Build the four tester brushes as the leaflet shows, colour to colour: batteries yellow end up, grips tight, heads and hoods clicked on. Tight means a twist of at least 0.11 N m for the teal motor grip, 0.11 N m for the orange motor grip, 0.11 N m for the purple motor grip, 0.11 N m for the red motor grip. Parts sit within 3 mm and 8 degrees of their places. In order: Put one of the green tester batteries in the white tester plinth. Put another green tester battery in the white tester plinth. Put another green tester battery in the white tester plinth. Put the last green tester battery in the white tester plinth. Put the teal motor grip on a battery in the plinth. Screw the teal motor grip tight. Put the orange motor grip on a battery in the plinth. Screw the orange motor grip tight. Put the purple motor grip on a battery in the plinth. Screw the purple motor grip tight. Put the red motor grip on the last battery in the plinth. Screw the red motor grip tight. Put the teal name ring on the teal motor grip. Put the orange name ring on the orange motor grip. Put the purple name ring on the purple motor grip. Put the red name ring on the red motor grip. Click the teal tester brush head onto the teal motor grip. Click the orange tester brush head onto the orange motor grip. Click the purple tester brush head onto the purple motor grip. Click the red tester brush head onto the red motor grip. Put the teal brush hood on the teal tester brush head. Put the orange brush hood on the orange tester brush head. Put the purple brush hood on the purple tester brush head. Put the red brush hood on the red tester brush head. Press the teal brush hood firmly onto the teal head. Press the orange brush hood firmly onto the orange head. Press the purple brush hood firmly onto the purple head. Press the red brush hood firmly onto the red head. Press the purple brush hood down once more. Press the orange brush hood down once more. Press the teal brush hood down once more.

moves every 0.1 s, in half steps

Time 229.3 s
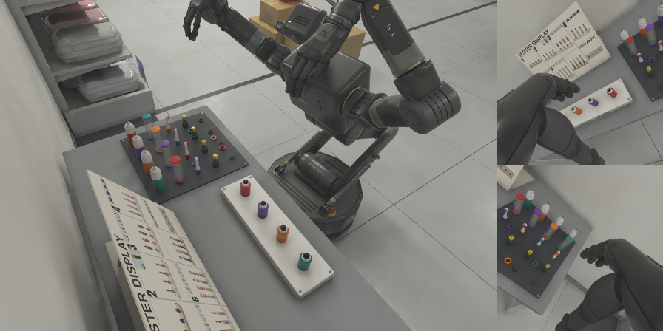C546 R468607499500600500422500438096t515488623i521606624m504606625r487607622l472604602e467611569 L538603418501600500578499562096t515512623i521394624m504394625r487393622l472396602e605603396

R501498502 L501498502
L501500502
R503500500
Re499496506 Le506496498
Re500492510 L502498499e510490497
R501498502e503488513 L503498500e512488496
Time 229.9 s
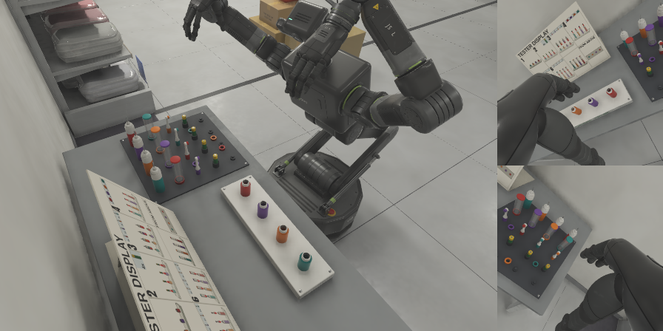C546 R468607499500600500422500438096t515488623i521606624m504606625r487607622l472604602e467610570 L537603418501600500578500562096t515512623i521394624m504394625r487393622l472396602e606602396

Re501490514 Le512490496
Re503486516 L500502500e513486497
R500500500e504482517 Le516482497
Re506480521 Le519478498
Re506478521 Le519478498
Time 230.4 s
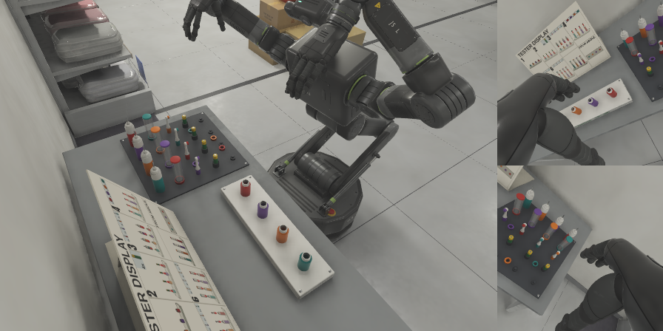C546 R467607499500600500422500438096t515488623i521606624m504606625r487607622l472604602e468606575 L538603418501600500578499562096t515512623i521394624m504394625r487393622l472396602e610598395

Re508476522 Le520476499
Re508474522 Le520474499
Re509472524 Le523472499
Re512470524 Le524470501
Re509472521 Le521472501
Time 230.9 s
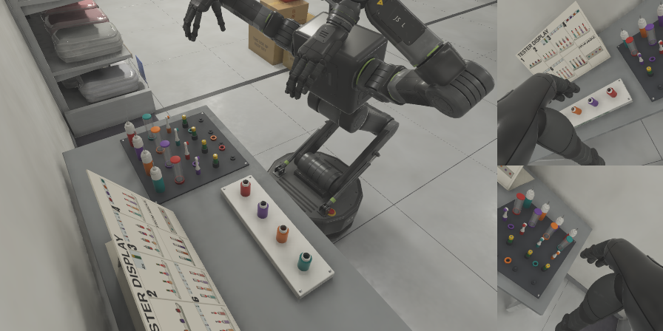C546 R467607499500600500422500438096t515488623i521606624m504606625r487607622l472604602e471598581 L538603418501600500578499562096t515512623i521394624m504394625r487393622l472396602e616590395

Re510472518 Le518472500
Re511468520 Le520470502
R503500500e511468520 Le518470503
Re510468518 Le518470503
Re511468517 Le518470503
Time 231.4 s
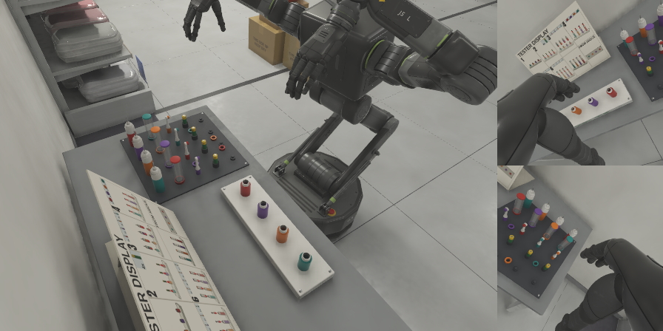C546 R468607499500600500422500438096t515488623i521606624m504606625r487607622l472604602e473590586 L537603418501600500578499562096t515512623i521394624m504394625r487393622l472396602e621583396

R501498502e510470515 Le515472503
Re509472514 Le513472503
R501496502e509470514 Le513470503
Re509468514 L504496502e514468504
Re509468514 Le514468504
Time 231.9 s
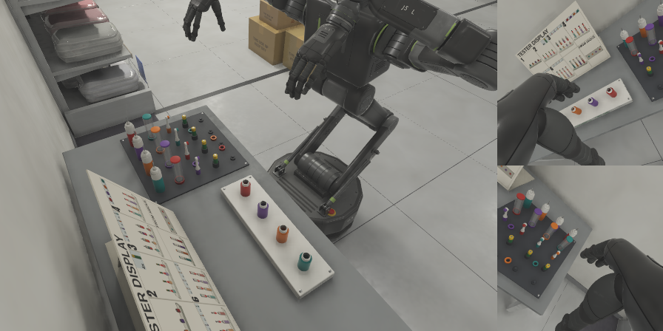C546 R467607499500600500422500438096t515488623i521606624m504606625r487607622l472604602e476582590 L537603418501600500578499562096t515512623i521394624m504394625r487393622l472396602e624575397

R503498500e509468511 Le511470504
R503496500e508470509 Le510472502
Re506474508 Le507476502
Re505478506 L500496500e506478501
R501498502e504484505 Le503484500
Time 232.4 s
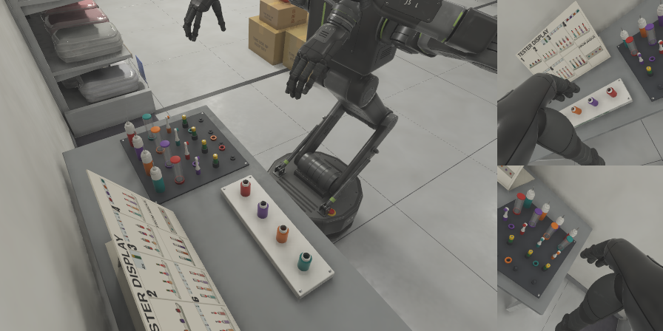C546 R468607499500600500422500438096t515488623i521606624m504606625r487607622l472604602e477575592 L538603418501600500578499562096t515512623i521394624m504394625r487393622l472396602e627568397

Re503486503 L501496502e504486502
Re503490503 Le503490500
hold
hold
hold
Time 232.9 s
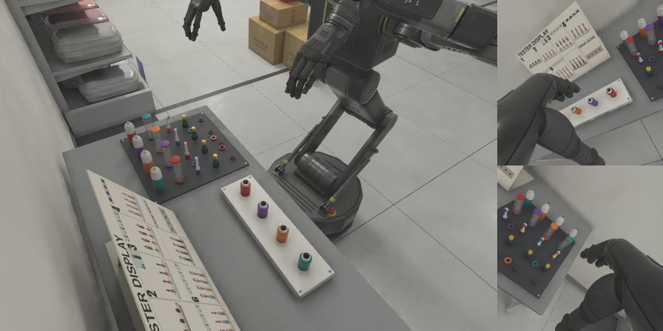C546 R468607499500600500422500438096t515488623i521606624m504606625r487607622l472604602e478573592 L538603418501600500578499562096t515512623i521394624m504394625r487393622l472396602e627566398

hold
hold
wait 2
L498500501501502502500
L496504501501504502500
L493510504503506503500
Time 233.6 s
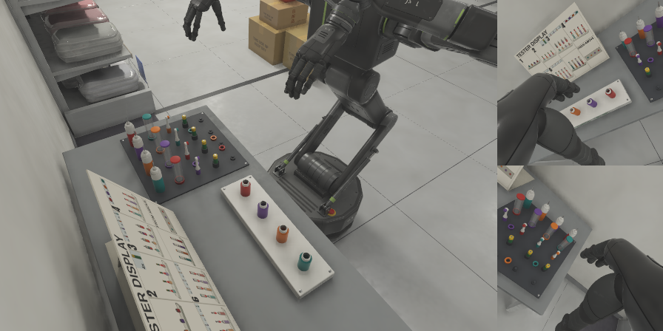C546 R468607499500600500422500438096t515488623i521606624m504606625r487607622l472604602e478573592 L537604418500600500579500561096t515512623i521394624m504394625r487393622l472396602e627566397

L488516504504510505500
L485522507507514505500
L481526508506516508500e498534491
L478530508508516509500e500540490
L476534509509518511500e502546490
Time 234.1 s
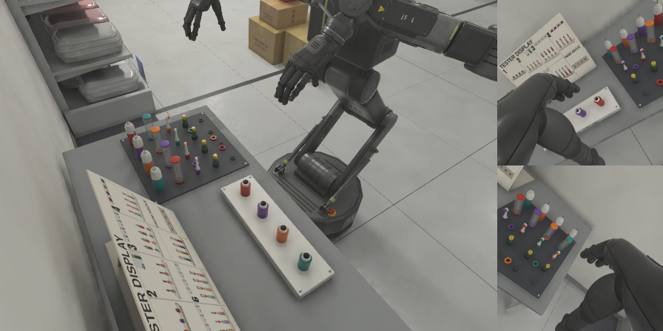C546 R468607499500600500422500438096t515488623i521606624m504606625r487607622l472604602e478572592 L532610420495600506586501551096t515512623i521394624m504394625r487393622l472396602e627573396

Re499504498 L476538509509520514500e506548492
L478540511508520516500e511552494
L479542509508520516500e516552495
L480546511507522518500e517558496
L481544508506522521500e520556499
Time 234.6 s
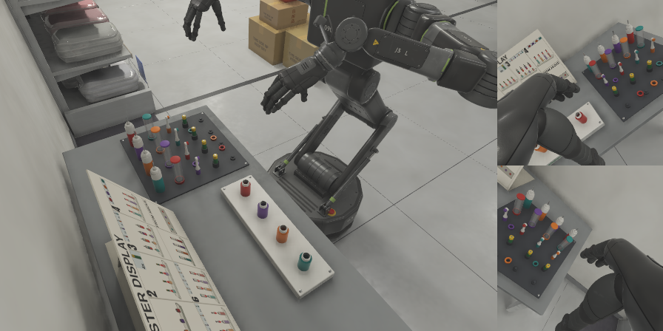C546 R468607499500600500422500438096t515488623i521606624m504606625r487607622l472604602e478573592 L525621423484598515593510534096t515512623i521394624m504394625r487393622l472396602e629586394

L485546507505520522500e525558503
L491546505503518523500e528558506
L495546504502518524500e533554509
L501548504500516526500e534554511
L505546503497516528500e539548512
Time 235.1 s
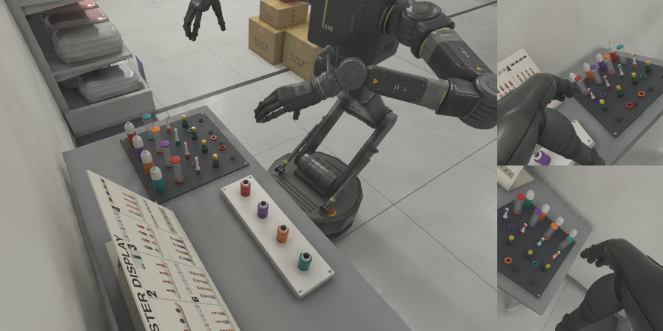C546 R468607499500600500422500438096t515488623i521606624m504606625r487607622l472604602e478572592 L521633424467592521594529518096t515512623i521394624m504394625r487393622l472396602e636600396

L513548503496514527500e541548516
L517544502493512526500e542540520
L521542504492512525500e542534520
L525544503489512524500e543530521
L531542503488510523500e543526521
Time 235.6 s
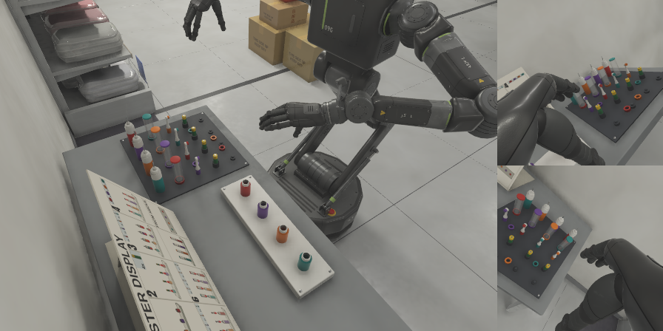C546 R468607499500600500422500438096t515488623i521606624m504606625r487607622l472604602e478573592 L525645425449584520586551504096t515512623i521394624m504394625r487393622l472396602e647611401

L535538505485508523500e543518521
L538536508486508521500e542514520
L539530510486510521500
L540528511485510520500
L541524513485508517500e535502518
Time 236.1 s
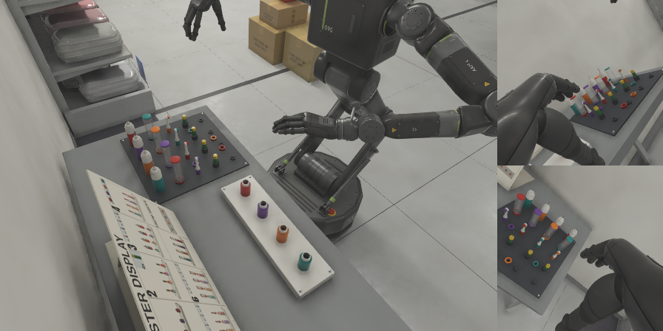C546 R468607499500600500422500438096t515488623i521606624m504606625r487607622l472604602e478573592 L534654427435574514574567490096t515512623i521394624m504394625r487393622l472396602e658614406

L543522514487508516500e531496516
L540518514487506516500e527494514
L538516515489506514500e523494512
L534514516490506513500e520494509
L531510516489508512500e518494509
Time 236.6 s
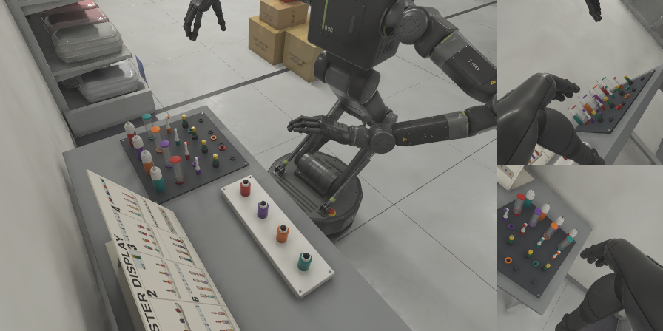C546 R468607499500600500422500438096t515488623i521606624m504606625r487607622l472604602e478573592 L544658430426566510563574478096t515512623i521394624m504394625r487393622l472396602e665613410

L530508514490506510500
R500498500 L526506513494506508500
L519504510495504507500
L515502509495504504500
L511500507497502503500
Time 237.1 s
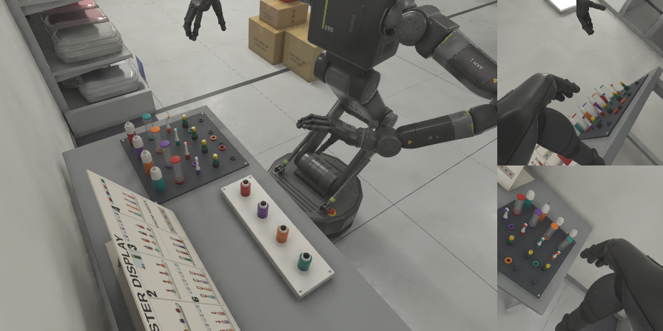C546 R468606499500600500422500438096t515488623i521606624m504606625r487607622l472604602e478573592 L550660433421561509556577470096t515512623i521394624m504394625r487393622l472396602e668611411

L505500503
L501500502
hold
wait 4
L498496501
hold
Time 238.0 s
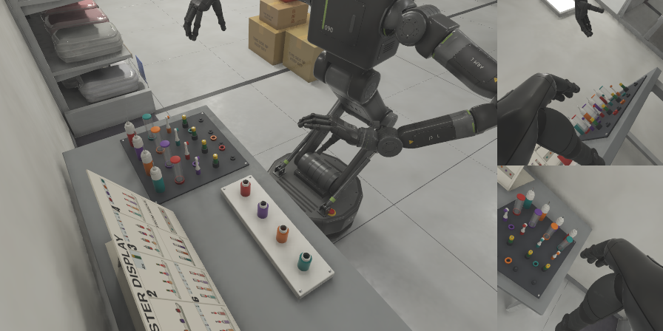C546 R468606499500600500422500438096t515488623i521606624m504606625r487607622l472604602e478573592 L551660434421561509556577469096t515512623i521394624m504394625r487393622l472396602e669611411

L500498500
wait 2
Lt507496501i500497499m500499500
Lt537473501i501491496m500491499r500496499
Lt557443487i503475486m500478495r499487495l497496497
Lt548419466i505470479m500462483r496472485l494491493
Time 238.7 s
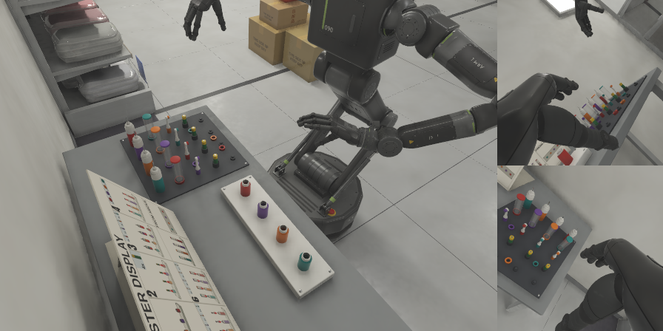C546 R468606499500600500422500438096t515488623i521606624m504606625r487607622l472604602e478573592 L551660434421561509556577469088t554486623i522384620m504383624r487388620l471395602e669611411

Lt508415454i504473478m500466480r496470480l490484486
Lt485441465i503485485m500479484r497480485l491484485
Lt481470481i501495495r498491492l495493493
Lt489491495i500507505m501500499l498498497
Lt498505506i498549519m501530519r500512510l499502501
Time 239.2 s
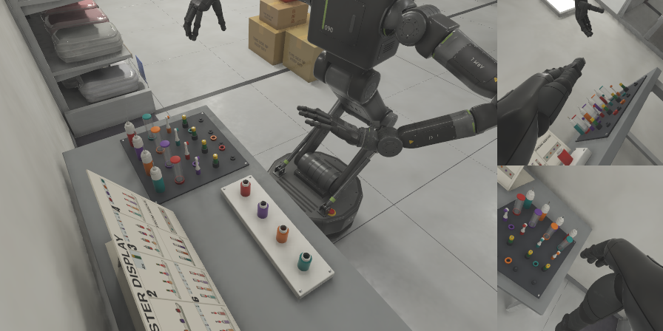C546 R468606499500600500422500438096t515488623i521606624m504606625r487607622l472604602e478573592 L551660434421561509556577469028t560398575i526363604m504348604r482357600l462382591e669611411

Lt497517517i495587497m501585515r504561521l502526513
Lt488527522i495582457m501604473r507598492l511566504
Lt477525517i498543446m501573444r506584449l516576470
Lt480520510r504539440l511547450
Lt490510503l507513465
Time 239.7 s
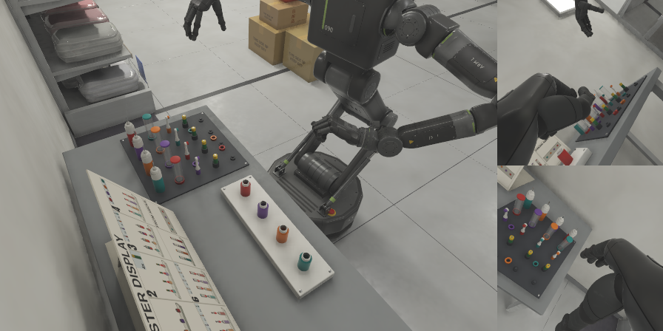C546 R468606499500600500422500438096t515488623i521606624m504606625r487607622l472604602e478573592 L551660434421561509556577469000t538429600i521459569m506461573r490463569l476464570e669611411

Li500499495m500500493l503500488
Lt499502501m500499495l501499495
Lm500499496l500500498 B502503502
Lt499502500l500500498 B507510507
Ll500499499 B515520513
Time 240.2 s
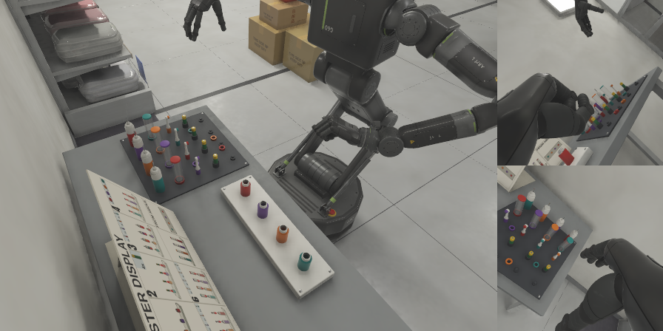C546 R468606497500600499422500437096t515488623i521606624m504606625r487607622l472604602e477573589 L552659433421561508556577469000t535434602i521458564m506460564r490462559l478464556e670611410

Lt499500500l500499499 B523530520
B528539526
B533546530
B536551533
B538554535
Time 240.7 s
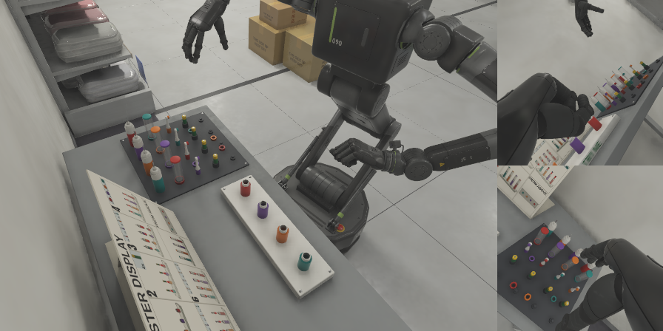C546 R473606459500600500428500430096t515488623i521606624m504606625r487607622l472604602e473573552 L563660403421561501559577475000t535435602i521458564m506460564r490462559l478463555e682611392

B538555536
B537552535
B534548532
B530542528
B525535523
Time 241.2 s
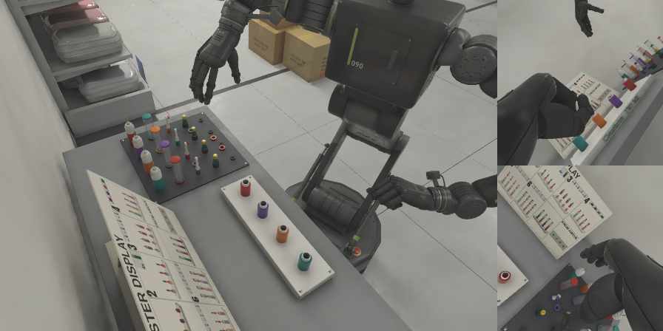C546 R485607412500600500437500422096t515488623i521606624m504606625r487607622l472604602e474573506 L581660367421561492561577483000t535435602i521458564m506460564r490462559l478463555e700611372

B519526518
B512516510
hold
hold
hold
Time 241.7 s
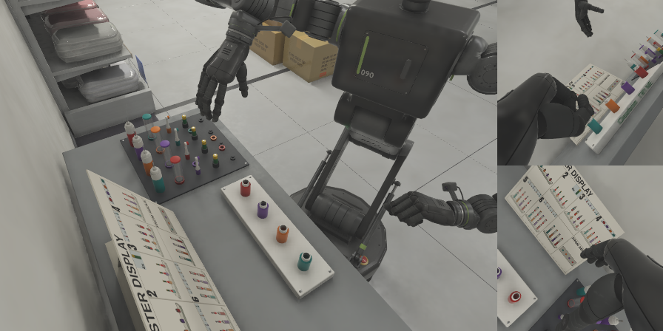C546 R489607400500600500440500420096t515488623i521606624m504606625r487607622l472604602e475573493 L586660358422561489562577484000t535435602i521458564m506460564r490462559l478463555e706611367

hold
hold
hold
hold
hold
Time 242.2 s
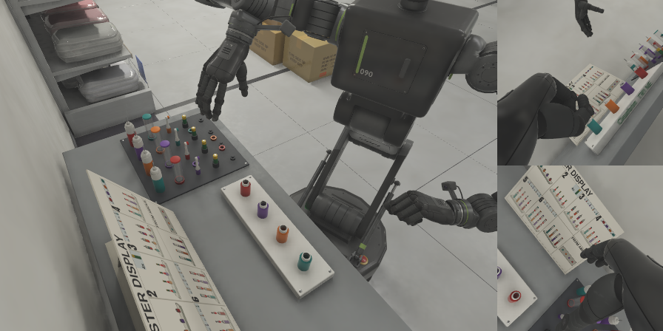C546 R489606400500600500440500420096t515488623i521606624m504606625r487607622l472604602e475573493 L587660358422561489562577485000t535435602i521458564m506460564r490462559l478463555e706611367

L498498501
hold
hold
hold
Ri501500500r500487501l500497502
Ri502500500m501500500r500460494l502476507
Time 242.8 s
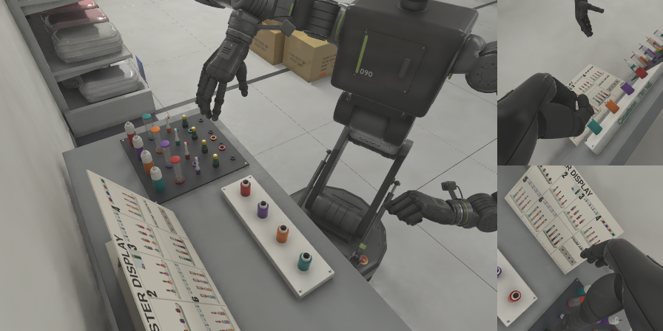C546 R489606400500600500440500420096t515488623i521606624m504606625r488603622l472604603e475573493 L586660358422561489562577484000t535435602i521458564m506460564r490462559l478463555e706611367

Ri502500500m502500500r502440468l506444494
Rr503451451l507440465
Rr503478455l504465454
Rl501493468
Rl500501487
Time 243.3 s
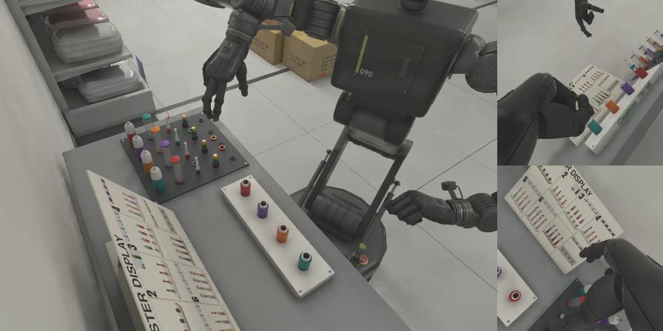C546 R489606400500600500440500420096t515488623i523606624m506606625r490540569l478538565e475573493 L586660358422561489562577484000t535435602i521458564m506460564r490462559l478463555e706611367

Rr500500498
R502500499r500500499l501500498
R506502498499500496500
R514506499497502487500l500501499
R523508497495502478500
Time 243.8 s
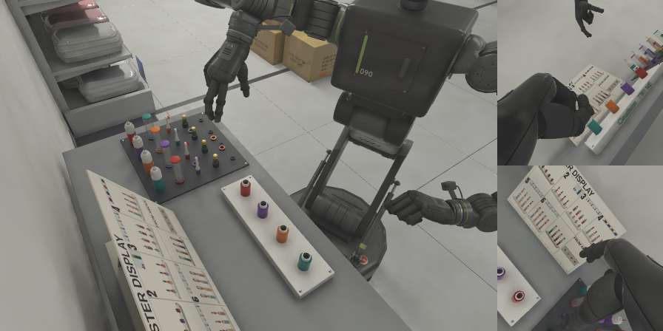C546 R491607400504600499440502420096t515488623i523606624m506606625r490540567l479539560e475573493 L586660358422561489562577484000t535435602i521458564m506460564r490462559l478463555e706611367

R535510495494504471500
R543512493492506462500
R552510494492508455500
R561506492490510446500
R565498491491514438500
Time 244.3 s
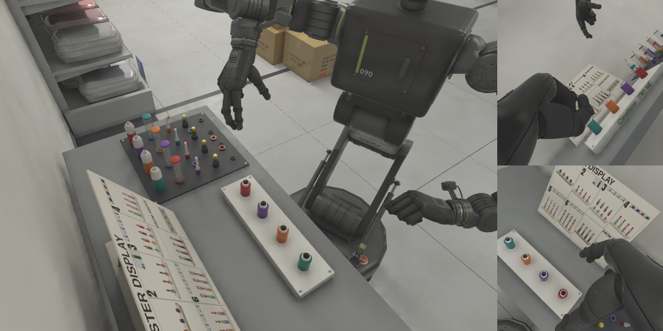C546 R505610398538592491439518423096t515488623i523606624m506606625r490540566l479539560e474577494 L586660358422561489562577484000t535435602i521458564m506460564r490462559l478463555e706611367

R568488491492518429500e501514517
R569476490494520423500
R566464490496524416500
R557452487499530408500
R544438485502534401500
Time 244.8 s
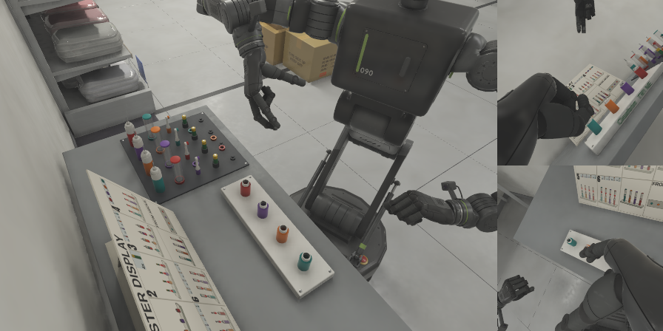C546 R524602395586545474451557434096t515488623i523606624m506606625r490540566l479539560e475582499 L586660358422561489562577484000t535435602i521458564m506460564r490462559l478463555e706611367

R526428481505538395500
R505422481510540392500
R479420478515542385500
R455426477518542382500
R429438476522544379500
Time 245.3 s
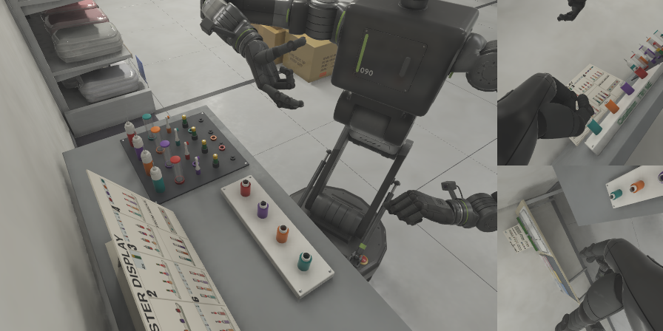C546 R524580388573463442506587452096t515488623i523606624m506606625r490540566l479539560e476588505 L586660358422561489562577484000t535435602i521458564m506460564r490462559l478463555e706611367

R407454481524544377500
R389474484527546375500
R377498489529546374500
R375524496528544376500
R374550507528546376500
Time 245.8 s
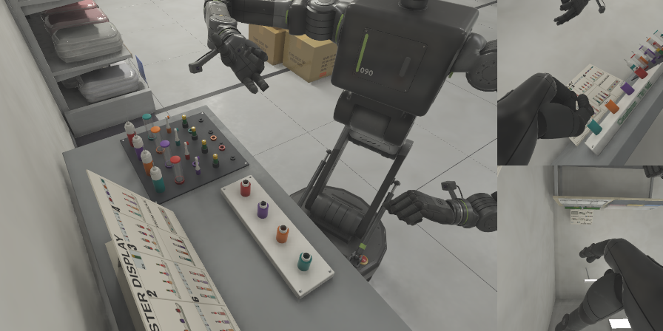C546 R493574383483449416573551454096t515488623i523606624m506606625r490540566l479539560e478591512 L586660358422561489562577484000t535435602i521458564m506460564r490462559l478463555e706611367

R384570520526546380500
R398588529526546383500
R415600538527546388500
R434608546526546393500
R451612553526546399500
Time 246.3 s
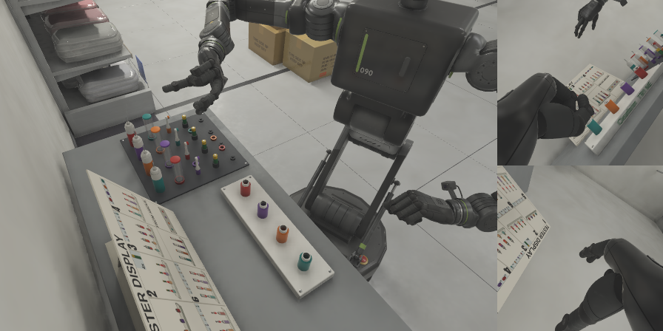C546 R466599392430522432566486427096t515488623i523606624m506606625r490540566l479539560e481592520 L586660358422561489562577484000t535435602i521458564m506460564r490462559l478463555e706611367

R470610558525546404500
R488602561525544410500
R502592563524544419500
R512582562525540426500
R521572558524536434500
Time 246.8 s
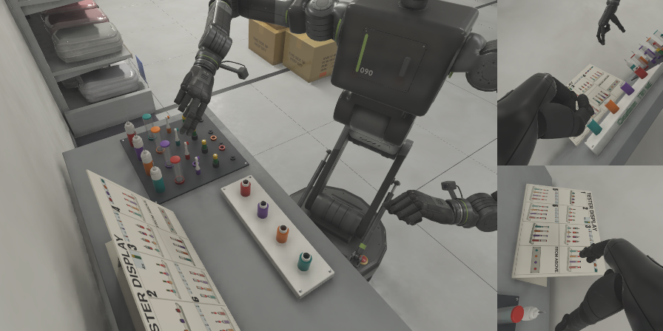C546 R463628409453583470513473405096t515488623i523606624m506606625r490540566l479539560e484590525 L586660358422561489562577484000t535435602i521458564m506460564r490462559l478463555e706611367

R526560554522534441500
R528548547521530450500
R527538543519526456500
R525530537517522463500
R521522529514518473500
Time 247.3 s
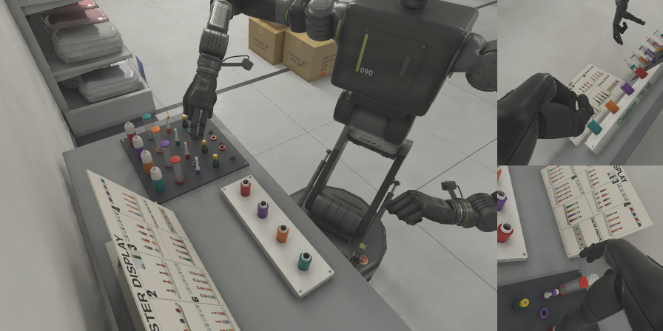C546 R470642423490599494478492403096t515488623i523606624m506606625r490540566l479539560e486589527 L586660358422561489562577484000t535435602i521458564m506460564r490462559l478463555e706611367

R516514520509514480500
R512508511507508487500
R504504505
hold
R499500498500500500500
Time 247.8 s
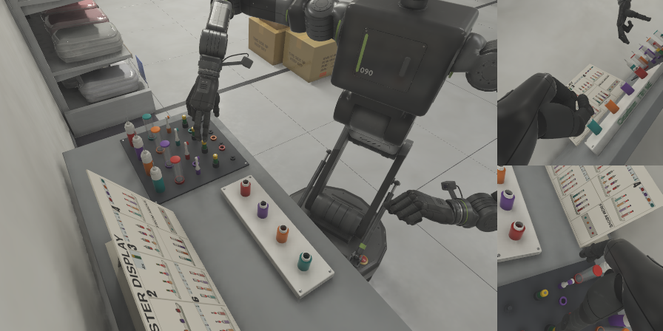C546 R473644426500600500471500404096t515488623i523606624m506606625r490540566l479539560e486589528 L586660358422561489562577484000t535435602i521458564m506460564r490462559l478463555e706611367

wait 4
R500498497
hold
hold
hold
R502506499t500501500i500497501
R503514497t500509502i500493502m500496500r500500499l500500499
R503522497t500502501i500495501m500498500
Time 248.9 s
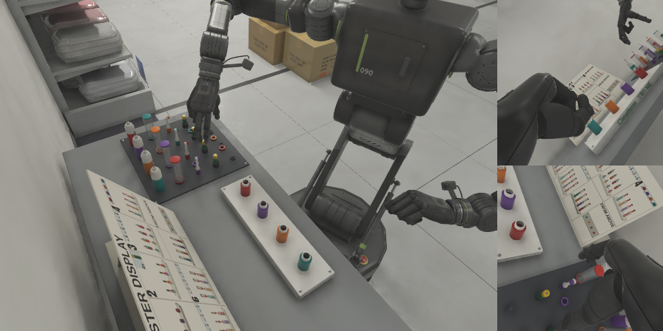C546 R474646426500600500472500404095t515493624i523601626m506604625r490540566l478539559e486589527 L586660358422561489562577484000t535435602i521458564m506460564r490462559l478463555e706611367

R503528497t500505501i500492500m500493500
R504534499t500508500i501490499m500489500
R504536499t500512500i501490500m500488500l500500501
R504536499t500510500i500489500m500488500
R506538498t500510500i500488500m500488500
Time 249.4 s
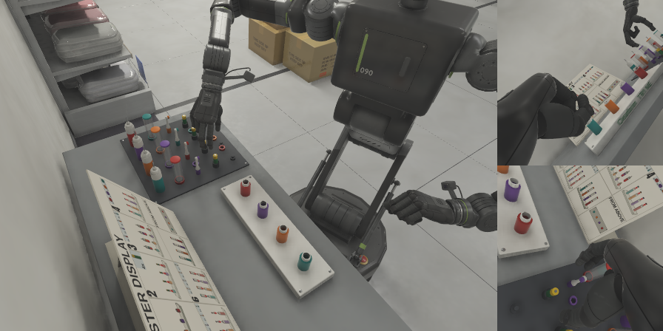C546 R475655426500600500472500404066t515505625i524585626m506588625r490540566l478539560e485591526 L586660358422561489562577484000t535435602i521458564m506460564r490462559l478463555e706611367

R506536498t500512500i500489500m500488500
R503536497t500510500i500488500m500488500
R502538499t500510500i500495500m501488500
R500540497t500510500i500495500m501495500
R500538497t500503500i500497500m500496500
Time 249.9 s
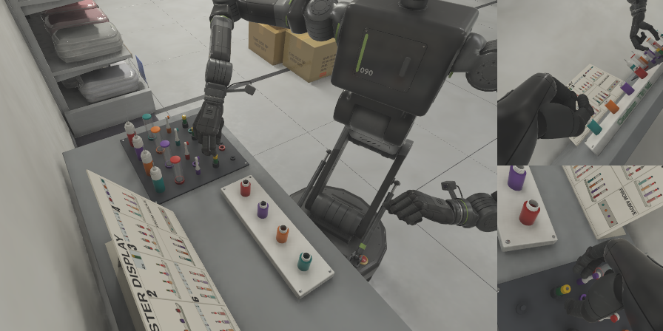C546 R476666425500600500472500404036t515521625i524572626m507572625r490540566l478539560e484593524 L586660358422561489562577484000t535435602i521458564m506460564r490462559l478463555e706611367

R499536498t500504500
R500532500t500506499i500496499m500495499l501500499
R500526500t500502500i500499500m500499500l501500500
R499520498i500501500
R499514498
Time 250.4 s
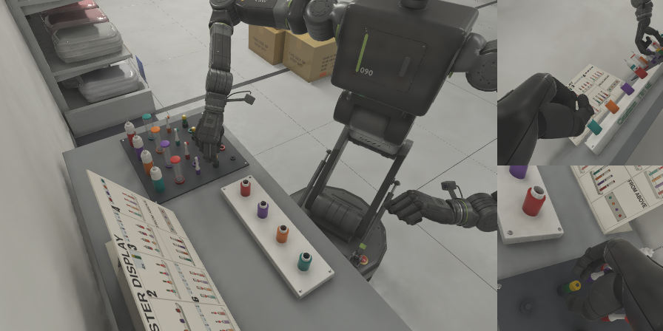C546 R475673425500600500471500404031t515524625i524570625m506570625r490540566l479539560e483596522 L586660358422561489562577484000t535435602i521458564m506460564r490462559l478463555e706611367

hold
hold
hold
Rt500506500i500495500m500495500
hold
Rt500506500i500495500m500495500
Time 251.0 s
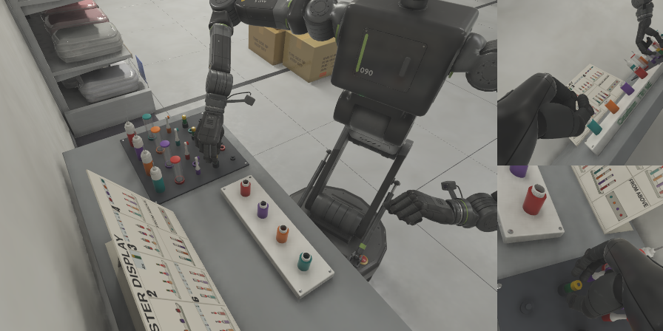C546 R475674425500600500472500404022t515529625i524566625m506565625r490540566l479539560e483596522 L586660358422561489562577484000t535435602i521458564m506460564r490462559l478463555e706611367

Rt500505500i500495500m500495500
Rt500505500i500495500m500495500
Rt500505500i500495500m500495500
Rt500505500i500495500m500495500
Rt500506500i500495500m500495500
